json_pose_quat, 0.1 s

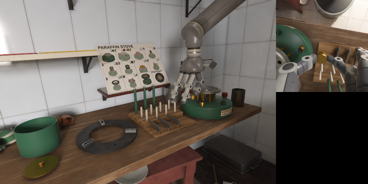R 578 144 147, 0 0 -100, -45 89 0, 25, tips 0 -26 175, 30 101 174, 0 22 177, -30 99 175. Base. Camera -77 487 355, 96 -12 -25, -14 -99 -6
{"arm": {"position": [0.578, 0.144, 0.147], "rotation": [0.001, -0.233, 0.972, -0.002], "gripper": 0.025, "thumb": [0.000, -0.026, 0.175], "index": [0.030, 0.101, 0.174], "middle": [0.000, 0.022, 0.177], "ring": [-0.030, 0.099, 0.175]}, "base": [0.000, 0.000, 0.000]}

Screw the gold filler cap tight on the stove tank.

{"arm": {"position": [0.581, 0.135, 0.150], "rotation": [0.001, -0.160, 0.987, -0.002], "gripper": 0.010, "thumb": [0.000, -0.006, 0.167], "middle": [0.000, -0.007, 0.164]}}
